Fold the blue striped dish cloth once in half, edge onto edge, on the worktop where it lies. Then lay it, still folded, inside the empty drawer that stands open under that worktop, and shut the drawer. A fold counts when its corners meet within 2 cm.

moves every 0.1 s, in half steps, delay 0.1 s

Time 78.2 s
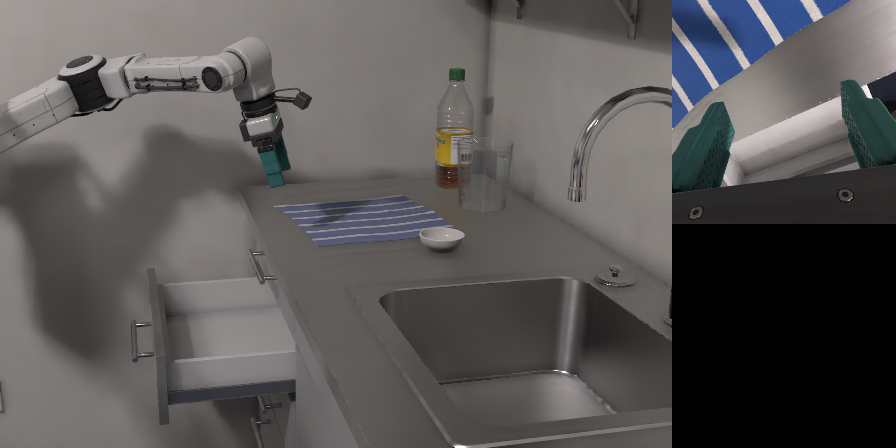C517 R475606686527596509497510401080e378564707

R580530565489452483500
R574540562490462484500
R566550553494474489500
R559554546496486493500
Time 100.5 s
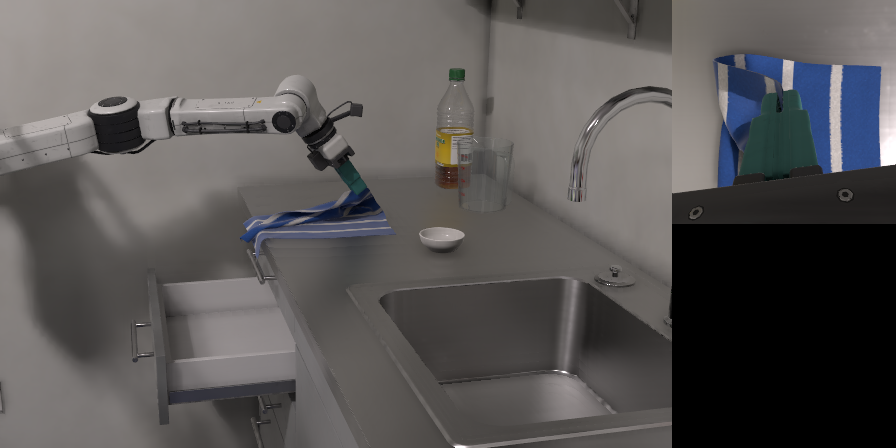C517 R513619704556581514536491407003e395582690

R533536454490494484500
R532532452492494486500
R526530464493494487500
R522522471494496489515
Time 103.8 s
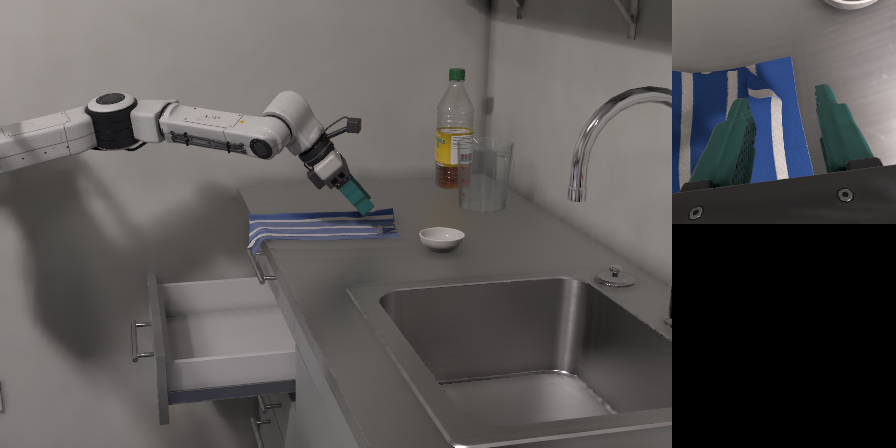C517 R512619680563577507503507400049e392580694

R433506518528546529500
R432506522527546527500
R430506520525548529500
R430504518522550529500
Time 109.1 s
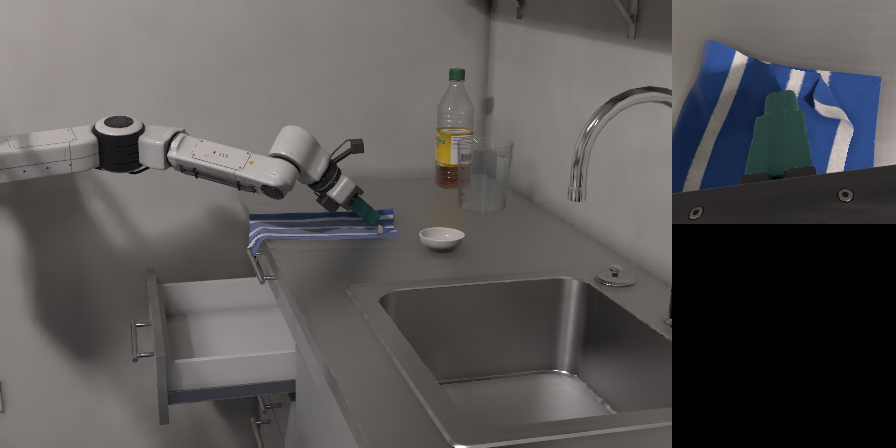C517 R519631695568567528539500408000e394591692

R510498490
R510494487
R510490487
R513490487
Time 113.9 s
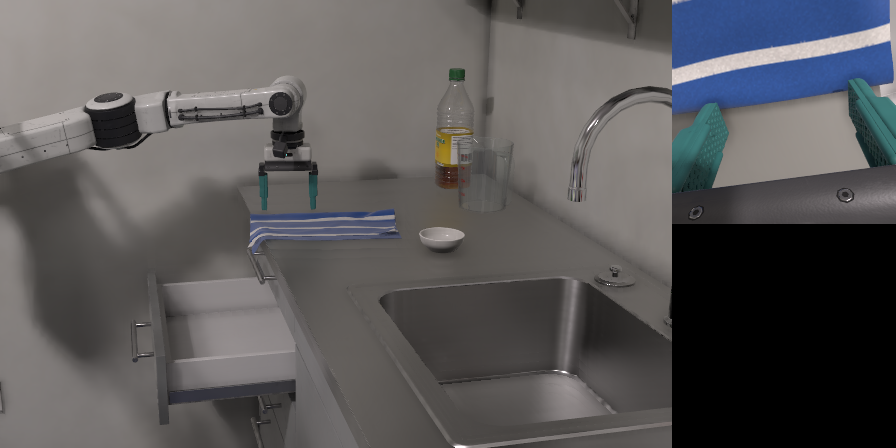C517 R475630714500600500400500495090e391580696

R499510496
R499502493500498500500
R502502490
R502502490500498500500
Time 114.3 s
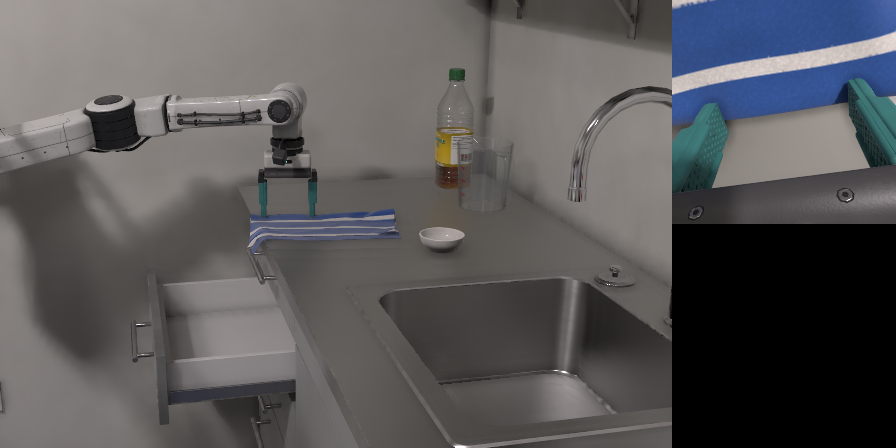C517 R475633713500600500400500494090e390582697

R502500490500498500500
R500500492
R500500492500498500500
R500504494
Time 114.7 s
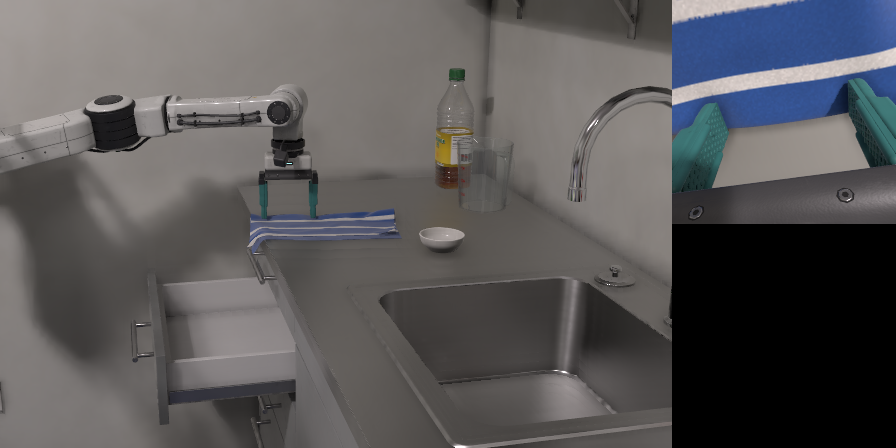C517 R475633711500600500400500493090e391582697

R500504497
R500504500
R500498500
R499480499
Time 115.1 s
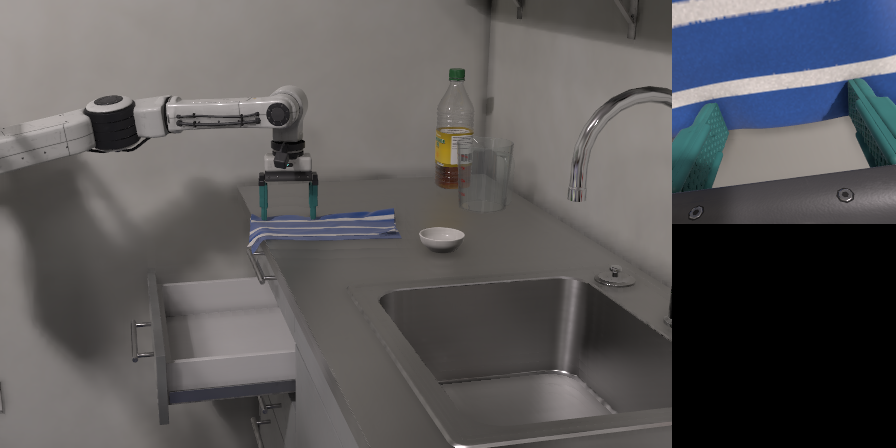C517 R475634711500600500400500493090e390582698

R494462494500500500490
R478458477500500500490
R461468460500502500460
R447474448
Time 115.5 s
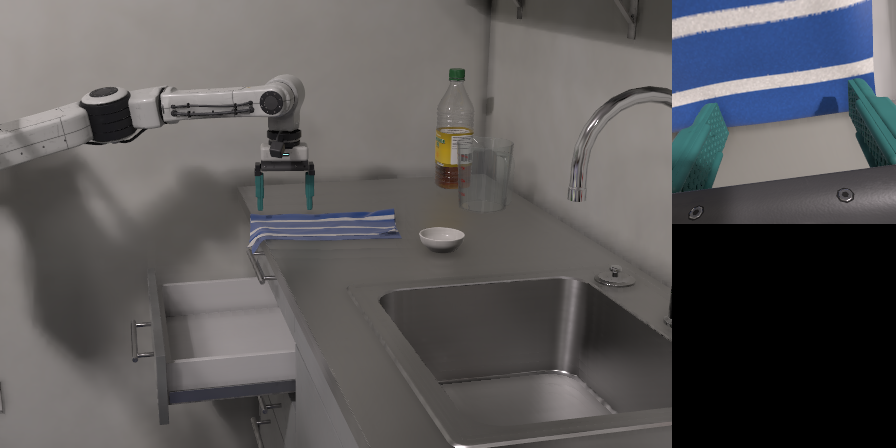C517 R472627708500600500400500493090e388578700

R439476437500502500500
R443480441500502500500
R457488456
R475494474
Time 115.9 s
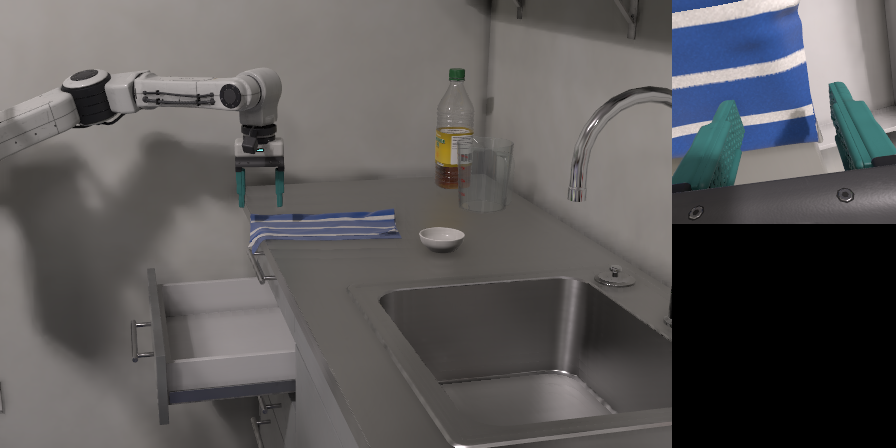C517 R461623696500600501400500494060e377571711

R489498489
R497498497
hold
hold
hold
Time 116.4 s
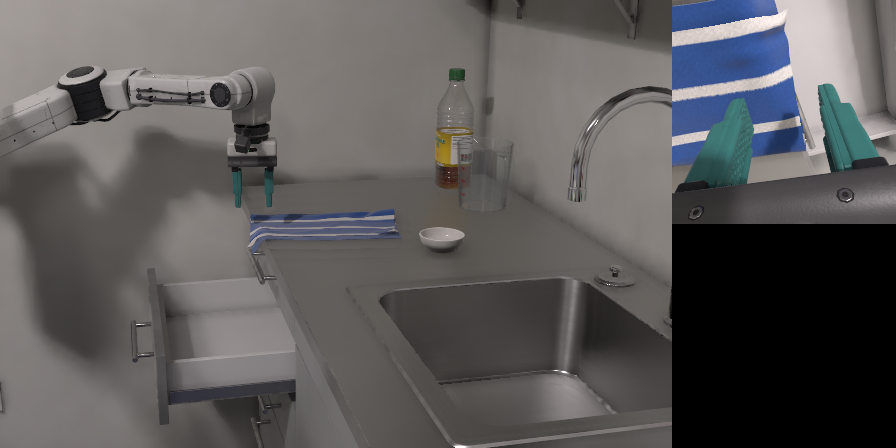C517 R458622694500600500400500494050e375570713

R499516504500502503500
R497532508500502506500
R497542508500500506500
R499538504
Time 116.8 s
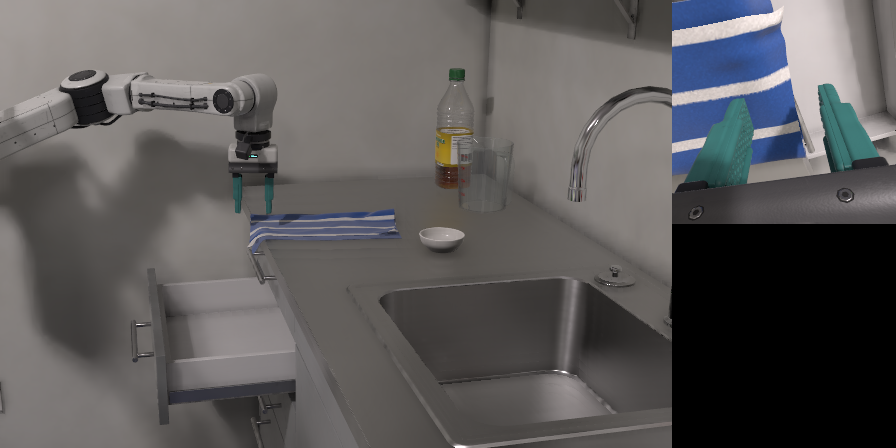C517 R458627695497600500400497495050e376572713

R499530501
R500524500
R504516501
R508510500
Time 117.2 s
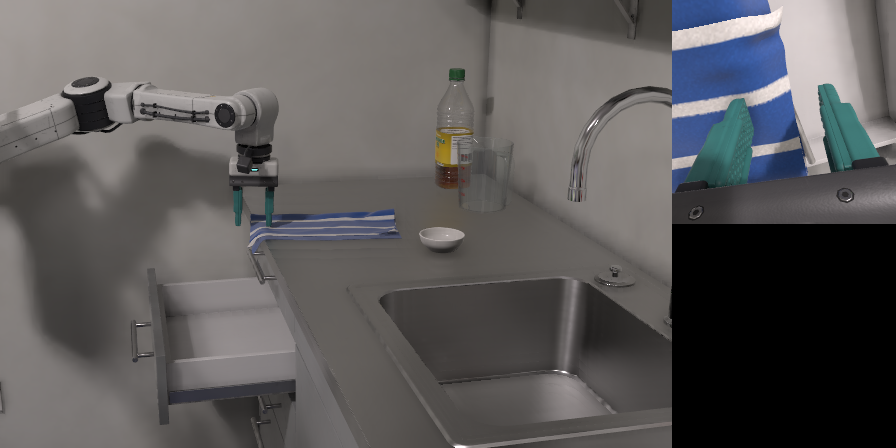C517 R458633695497600500400497495050e376575714

R520504500
R528502500
R531502500499500501500
R531502500
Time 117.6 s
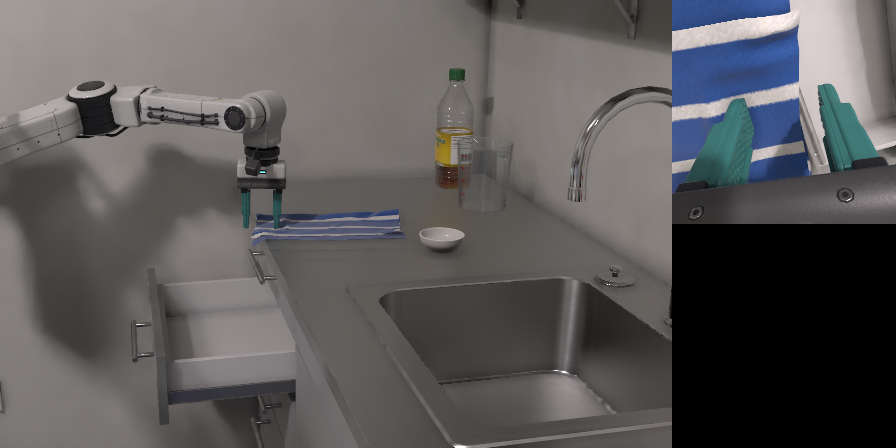C517 R463634695497600500400497495050e379577711

R531502500
R528502500
R517494500
R506486500
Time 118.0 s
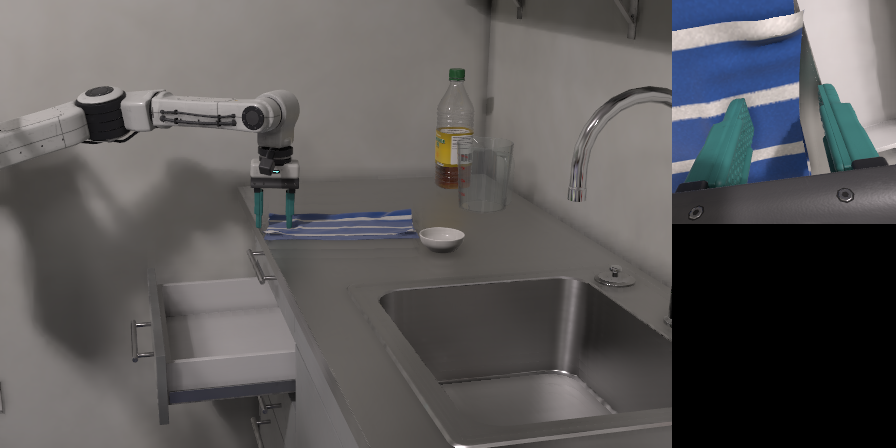C517 R469634695496600499400496495050e385579705

R500476500
R500470500
R500478500
hold
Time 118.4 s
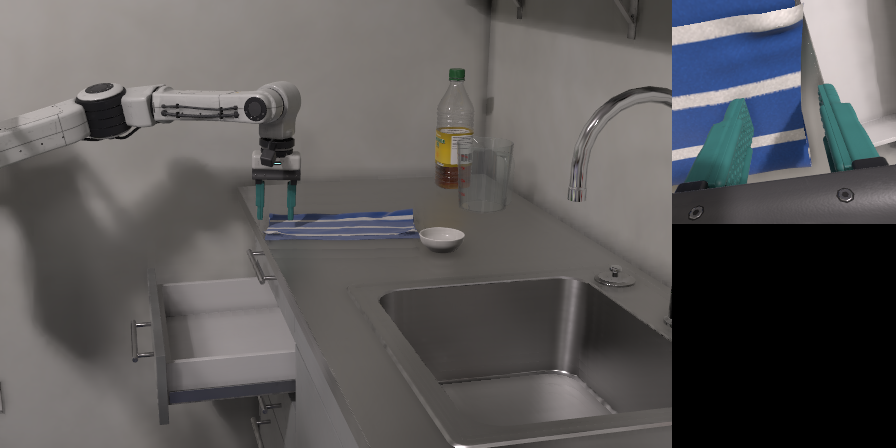C517 R469629696496600500400496495050e385577703

hold
R503500480501500499474
R506500460500500497500
R509500446500500494500
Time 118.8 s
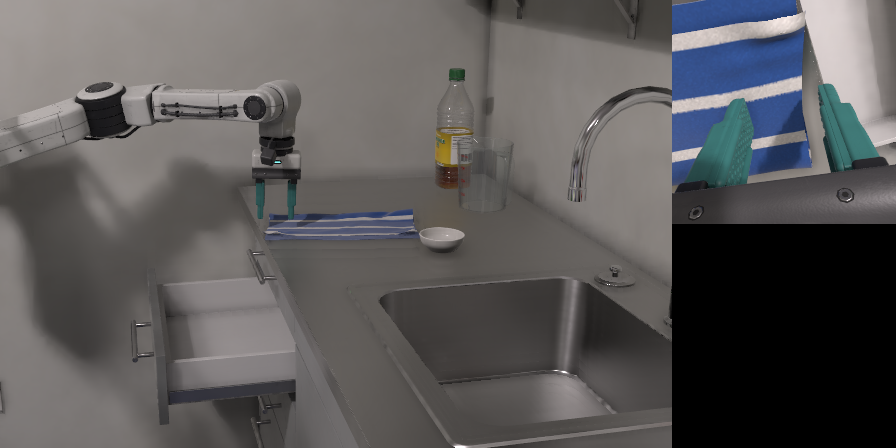C517 R469629693497600500400497495050e386576703

R511504445500500494500
R508516459
R503528480
R500526497
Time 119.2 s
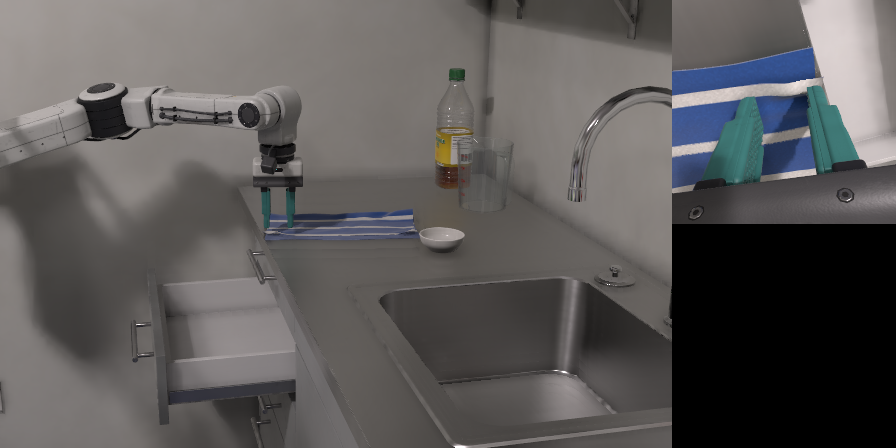C517 R471631684500600500400500495030e387576701

R499518499
R500510500
hold
hold
hold
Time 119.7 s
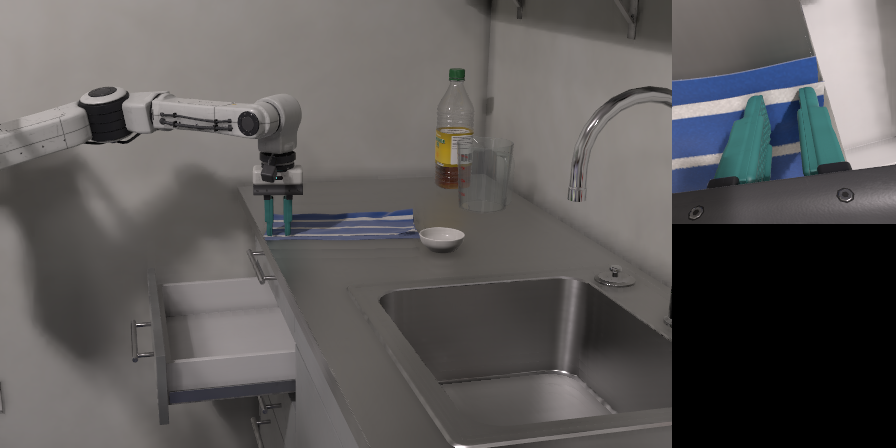C517 R471634683500600500400500495024e387578701

hold
R500502500
R499486501
R499468507501500499526
R493466532500500497500
R487480555500500497500
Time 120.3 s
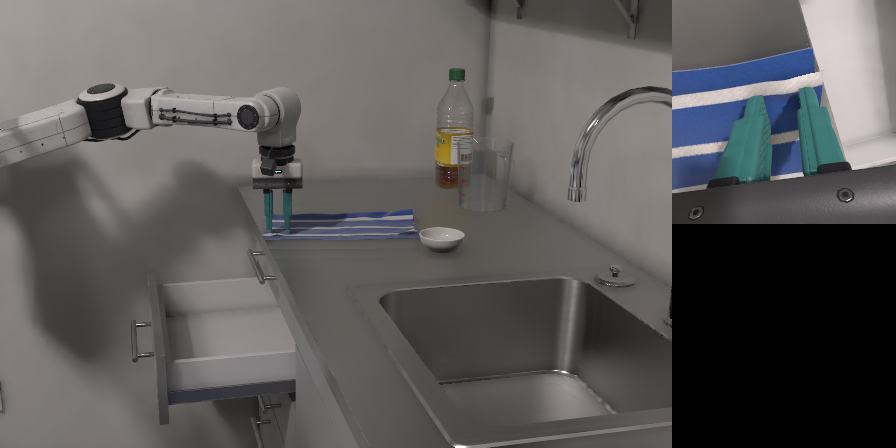C517 R471630685500600501400500495024e387577701

R487492558500500497500
R491496542500500497500
R494500525
hold
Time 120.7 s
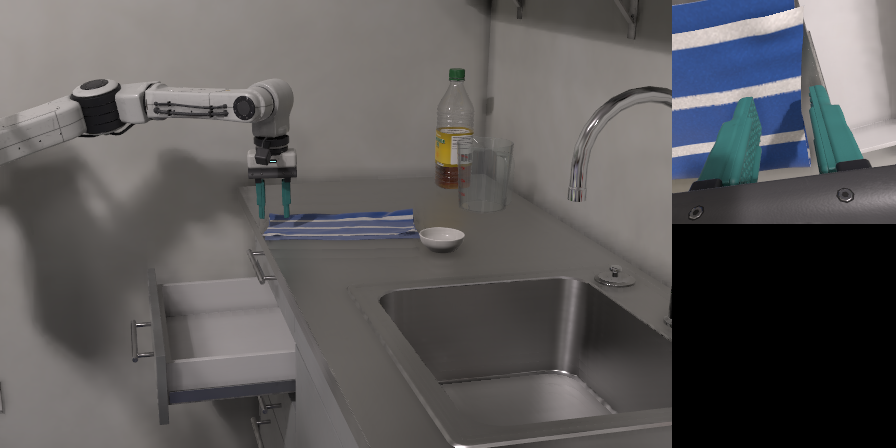C517 R468628695502600500400502495042e382575707

hold
hold
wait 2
R500510497
R501520496
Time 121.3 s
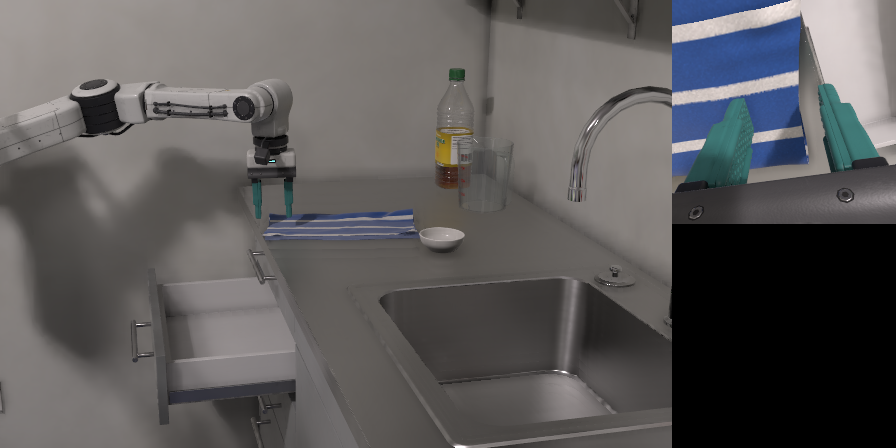C517 R468629696502600500400502495050e382575708

R503524497
R501520499
R500516500
R500512500500500500493
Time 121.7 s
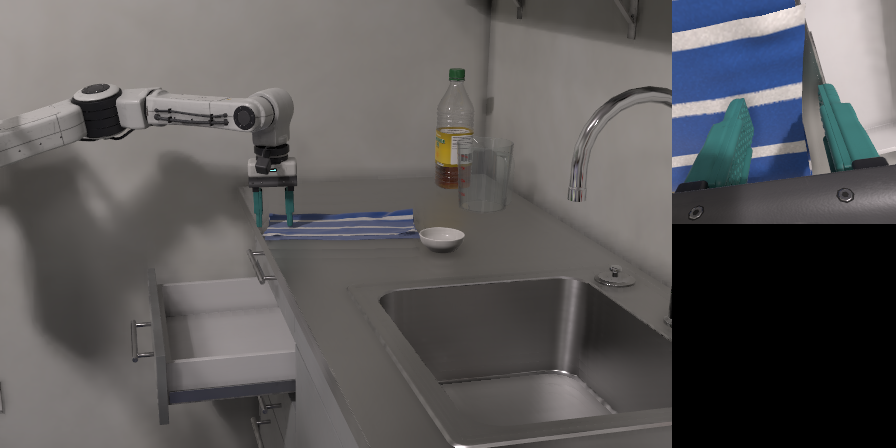C517 R469633695502600500400502495050e382578708

R503508500
R507504499500500500486
R511504500
R511504500500500500486
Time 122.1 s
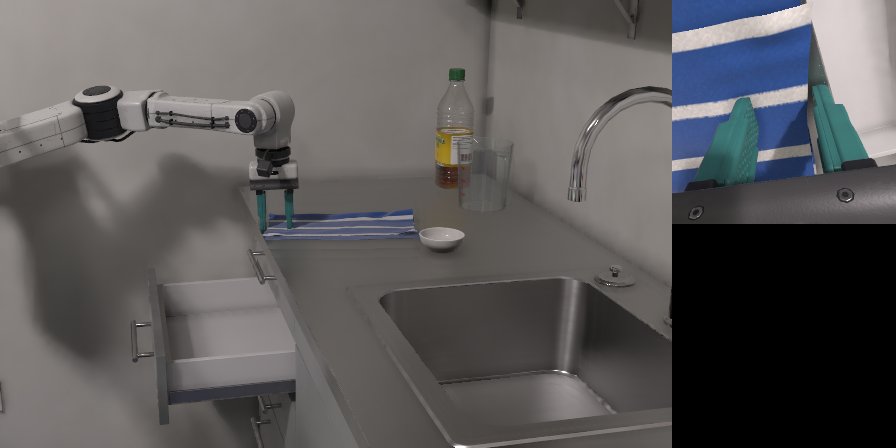C517 R470634695503600500400503495038e383579707

R508504500
R508504500500500500490
R511504500
R510504502500500503493
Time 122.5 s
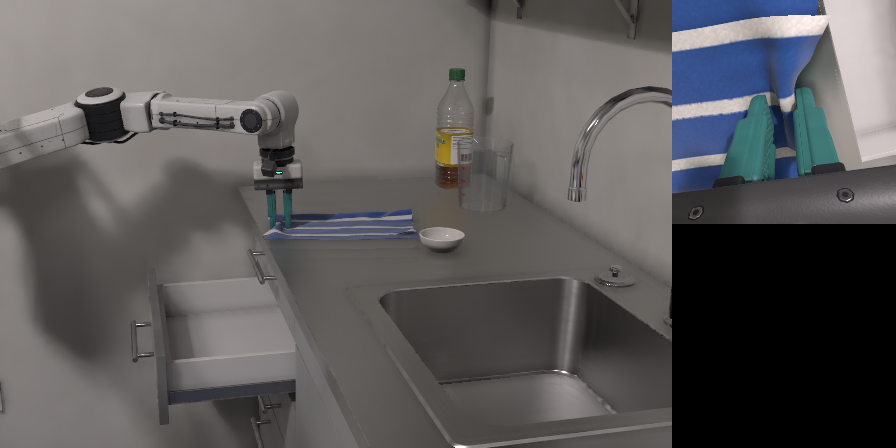C517 R472634695503600500400503495018e384579705

R510504502
R508504500
R506504500
hold
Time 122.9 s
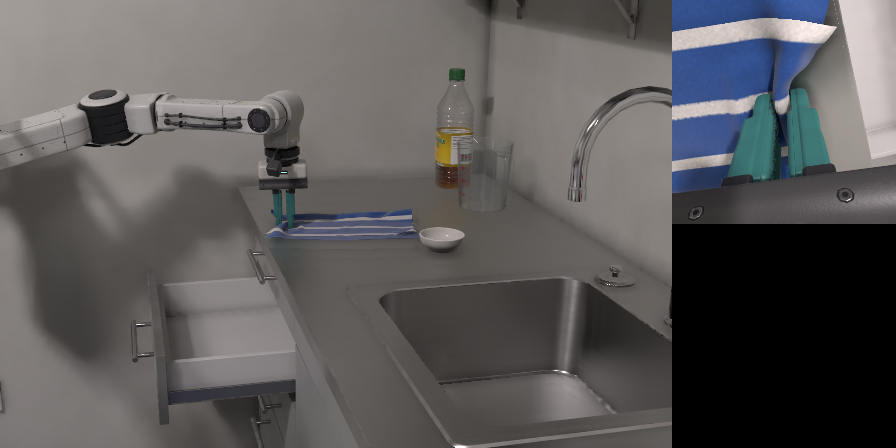C517 R474634695502600500400502495012e387580702

hold
R501504499500500500494
hold
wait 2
R500504500
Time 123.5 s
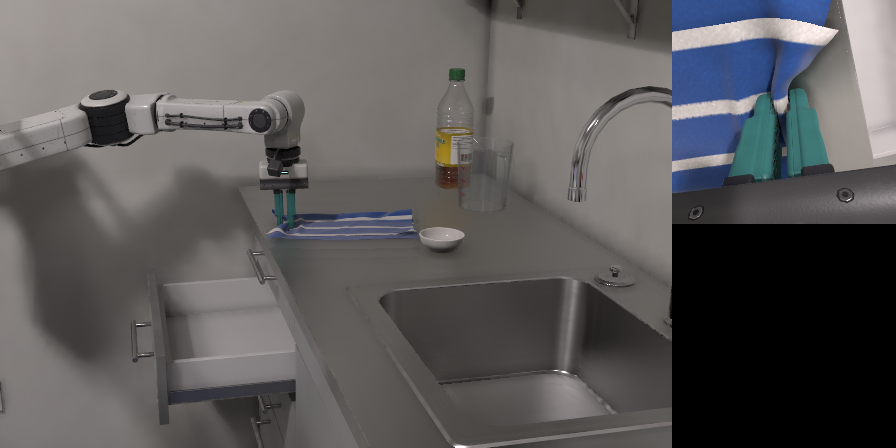C517 R474634695502600500400502495009e387580702

R500504500500500500500
R500504500500500500497
hold
hold
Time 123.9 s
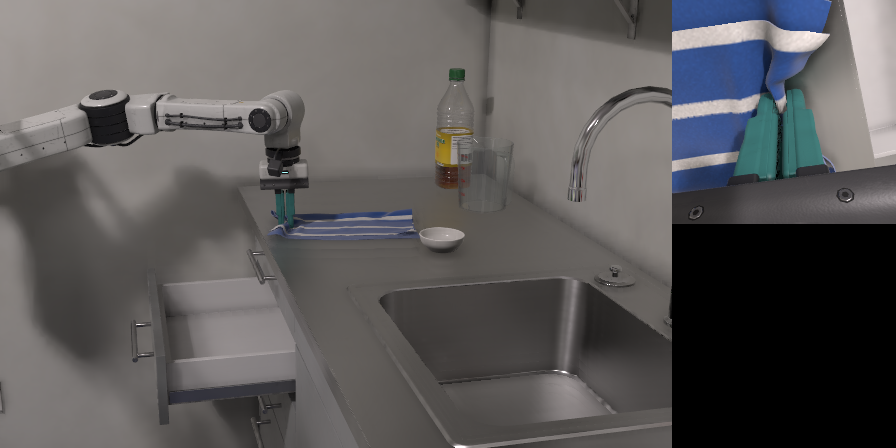C517 R474634695503600500400503495007e387580702

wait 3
R500486500500500497500
R500464500501500496500
R500440500501500493500
R500430500503500492500
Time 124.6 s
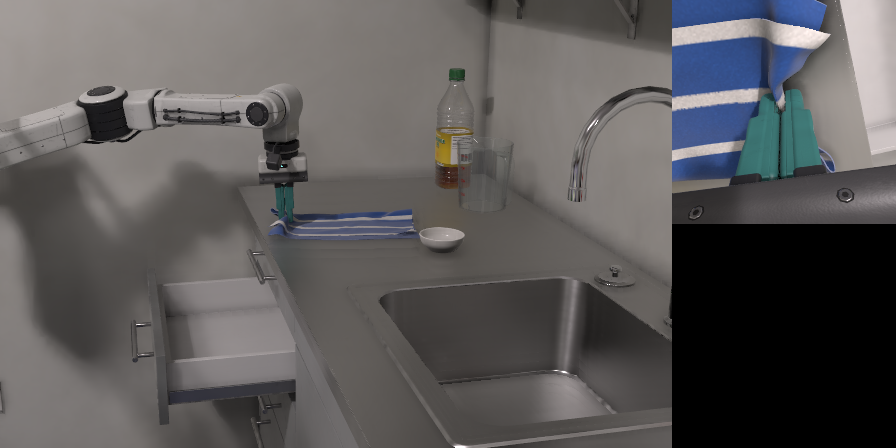C517 R474629695505600501400505495005e386578702

R500438500503500492500
R499456499501500493505
R499476499
hold
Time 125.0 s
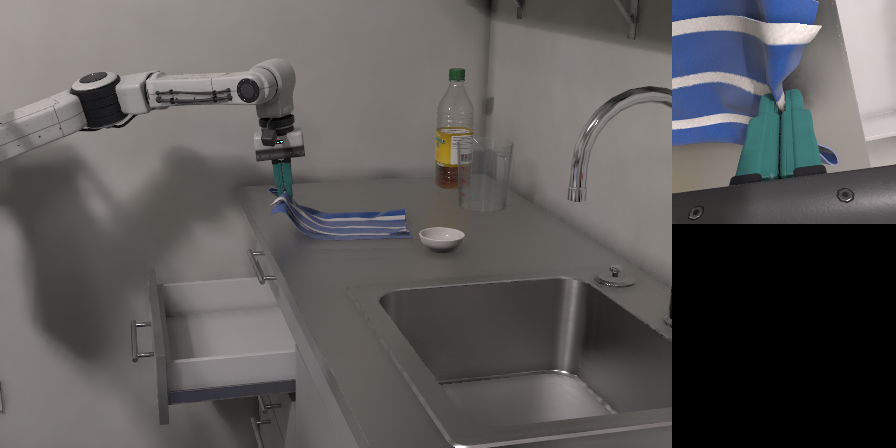C517 R474618695510599503401510495005e384571703

hold
R500500500
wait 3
R501480501501502499500
R504456501501504496500
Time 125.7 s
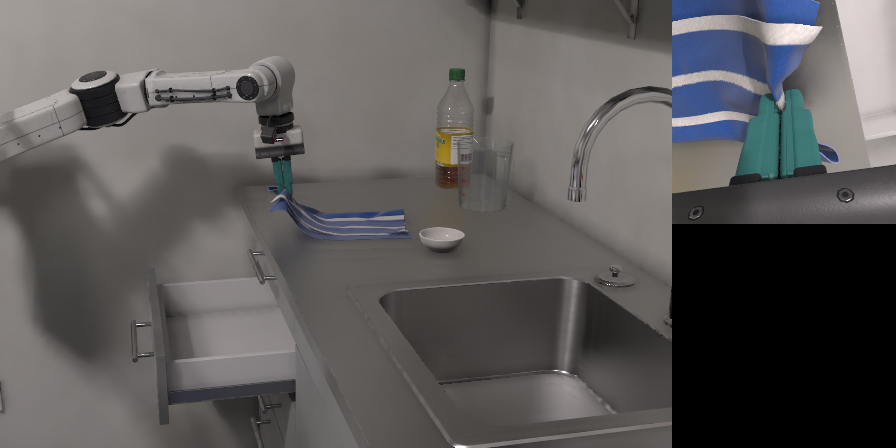C517 R474617695510599502401510495006e383571703

R506428500503506492500
R507410501503506489500
R508398500504506487500
R508394500504506487500
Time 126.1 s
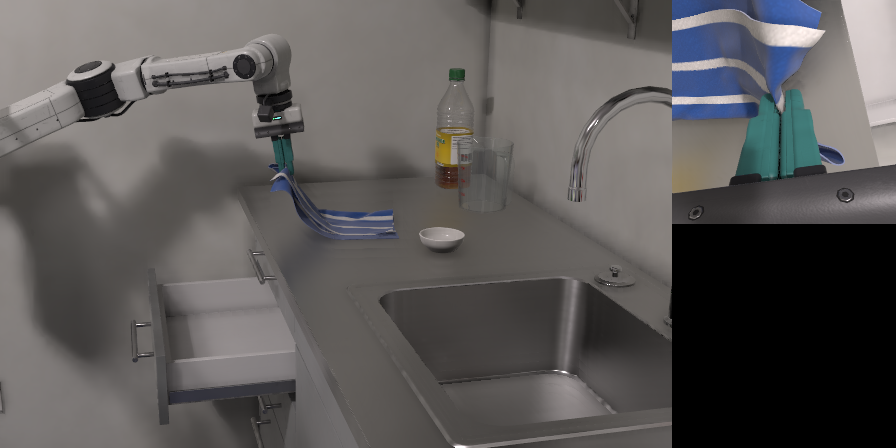C517 R475604696516599504401516499006e382565702

R510390502504508487500
R508390503504508487500
R507390499506510489500
R499394496509514489500
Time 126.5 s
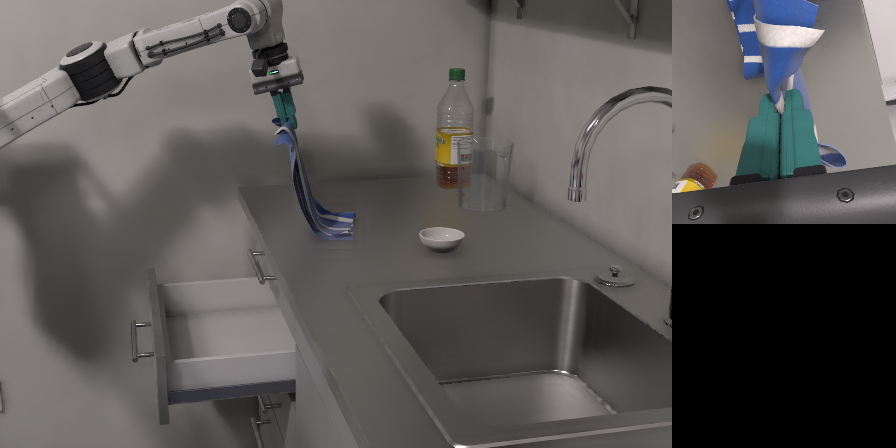C517 R477581696525597505403525505005e382555695

R478420483511528494500
R455450471514544503500e477488528
R440480464514552509500e475508552
R434504461513554513500
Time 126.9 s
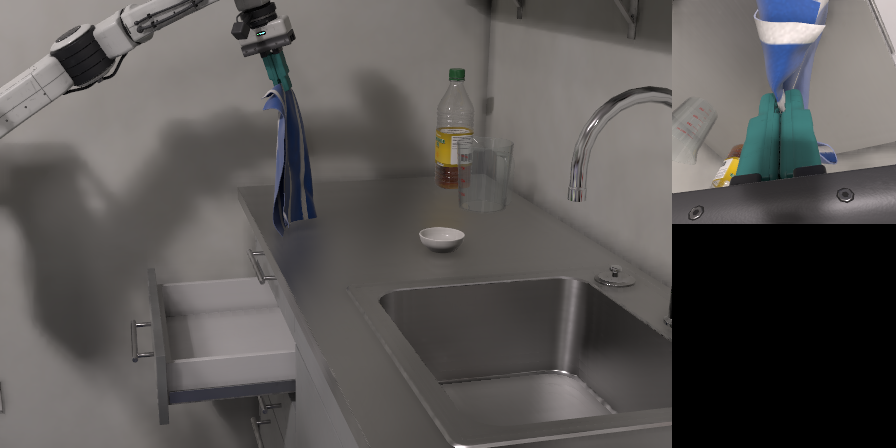C517 R473564693530595507407527526005e380548692

R430514460511554514500
R430518457510554516500
R431528458510554516500
R434540458510554516500
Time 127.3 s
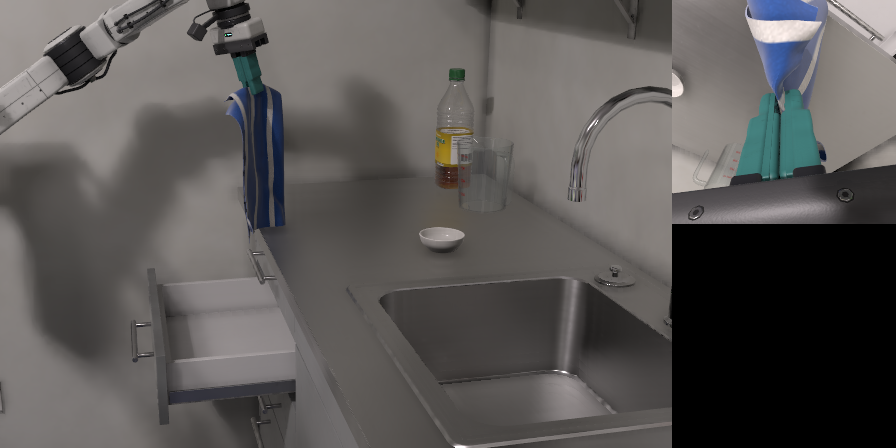C517 R459566684524597506423515562005e373550703

R444564465507550516500e481520538
R456588473503542517500e487534538
R472604483500532514500
R483608488500524511500
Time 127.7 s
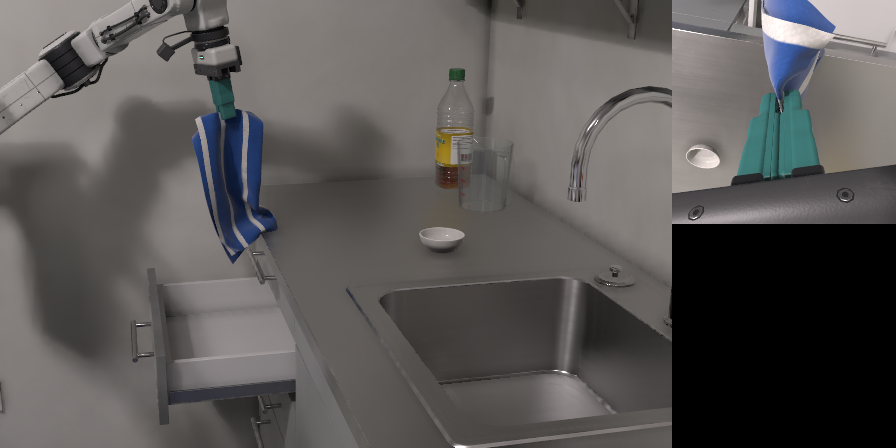C517 R447578677515599504449504586004e368554711

R489610494500518511500
R492610494498518510500
R492608494498518510500
R492606494500518508500
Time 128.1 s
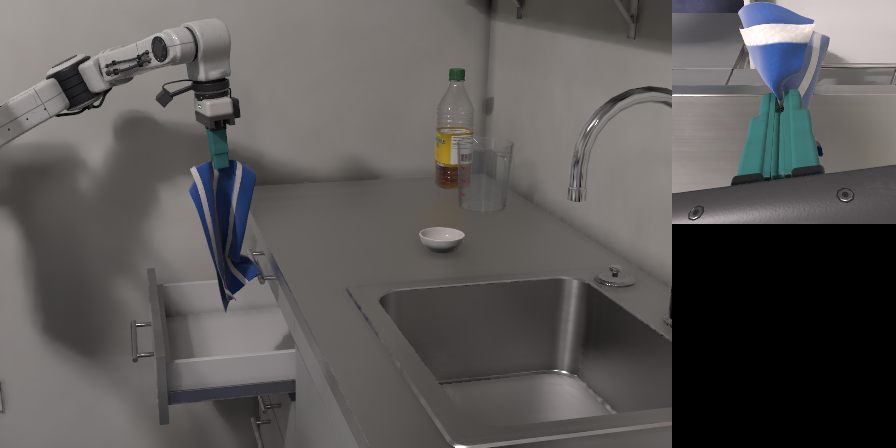C517 R445601675508600502463501593004e369566717

R492600494500516508500
R492590494499514507500
R494568494499512504500
R496546496500508503500
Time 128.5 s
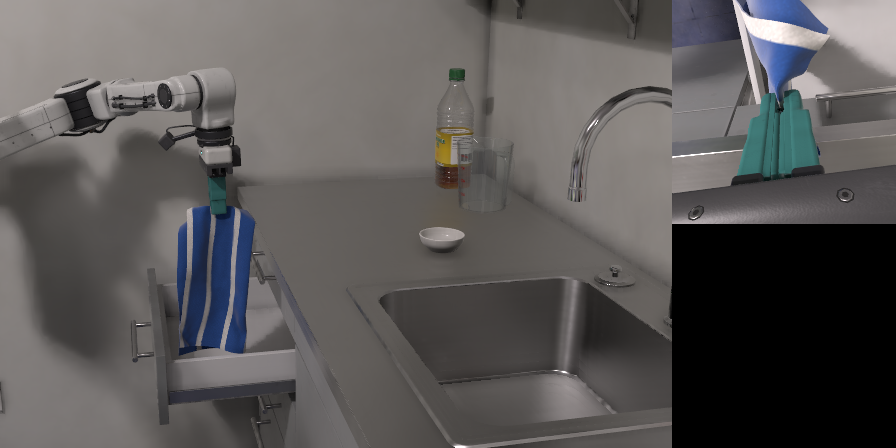C517 R443623674502600501474500597004e371578720

R499522499500504503500
R500508500
hold
hold
